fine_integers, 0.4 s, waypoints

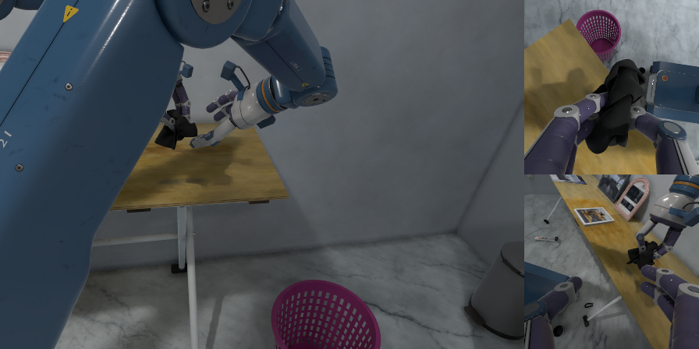R 573 -64 1033, -4 81 -58, 92 26 29, 75, tips 0 -47 146, 12 45 147, -12 45 147. L 669 103 955, 3 -33 -94, -99 -10 0, 3, tips 0 16 144, 12 -5 147, -12 -4 143. Camera 89 -451 1316, 75 40 -53, 52 -85 10
57298,-6436,103286,-13119,-20070,-9918,7470,0,-4656,14557,1151,4524,14663,-1152,4523,14663,66865,10278,95509,21428,-19360,3651,345,0,1608,14427,1151,-476,14707,-1152,-418,14335

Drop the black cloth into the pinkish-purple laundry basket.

58671,-4668,102864,-14607,-17133,-11191,7508,0,-4666,14594,1152,4506,14662,-1151,4506,14662,66567,9869,96672,19644,-20847,3349,0,0,204,13825,1151,1000,13995,-1151,-28,14147
